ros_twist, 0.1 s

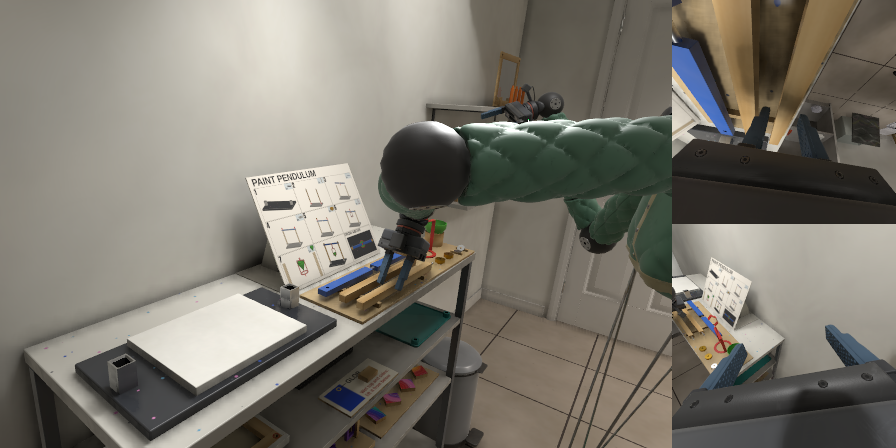R 573 -518 407, 84 43 -34, 54 -76 36, 110. L 662 194 47, 11 49 -87, -98 21 0, 39. Base. Camera 379 1115 465, 41 -87 -28, -90 -44 6

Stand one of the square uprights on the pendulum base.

right_twist: {linear: {x: 0.000, y: 0.000, z: 0.000}, angular: {x: 0.00, y: 0.00, z: 0.00}}
right_gripper: {position: 0.110}
left_twist: {linear: {x: 0.006, y: 0.009, z: -0.037}, angular: {x: 0.00, y: 0.00, z: 0.00}}
left_gripper: {position: 0.039}
cmd_vel: {linear: {x: 0.000, y: 0.000}, angular: {z: 0.00}}
